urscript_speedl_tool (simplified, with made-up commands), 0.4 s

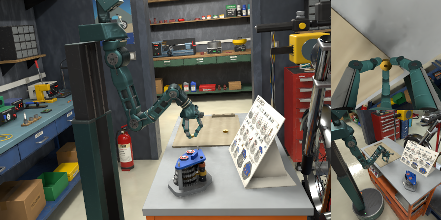R 83 565 1722, 0 100 1, -100 0 -10, 24, tips 0 -20 152, 17 10 151, -18 10 152. Base. Camera 633, -2 24 97, 100 9 0

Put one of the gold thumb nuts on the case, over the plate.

speedl(in_tool([0.220, 0.037, -0.061, 0.00, 0.00, -0.17]), a=5)
rq_move(240)
set_thumb([0.000, 0.000, 0.000])
set_index([0.000, 0.000, 0.000])
set_middle([0.000, 0.000, 0.000])
set_base([0.000, 0.000, 0.000])
